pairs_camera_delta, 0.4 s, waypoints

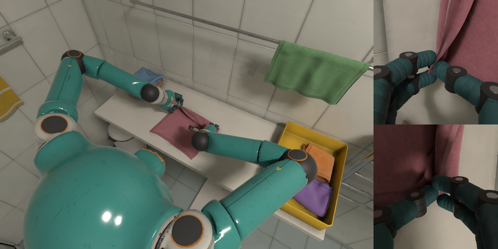R 112 37 953, 26 -8 96, 38 -91 -18, 0, tips 0 -6 144, 12 4 145, -12 8 146. L -41 -97 1032, 43 10 90, -41 91 9, 0, tips 0 6 143, 12 -7 146, -12 -6 145. Base. Camera 1667, -2 -61 -79

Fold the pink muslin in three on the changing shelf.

R: position x=+1 y=+1 z=+0 rotation rx=-0.1 ry=+0.0 rz=+0.0 thumb thumb_x=+0 thumb_y=+9 thumb_z=-4 index index_x=+0 index_y=-6 index_z=-3 middle middle_x=+0 middle_y=-9 middle_z=-4 | L: position x=+12 y=-14 z=+8 rotation rx=-3.5 ry=-1.7 rz=+1.6 thumb thumb_x=+0 thumb_y=-8 thumb_z=-4 index index_x=+0 index_y=+7 index_z=-3 middle middle_x=+0 middle_y=+5 middle_z=-2 | base forward=+0 left=+0 turn_left=+0.0
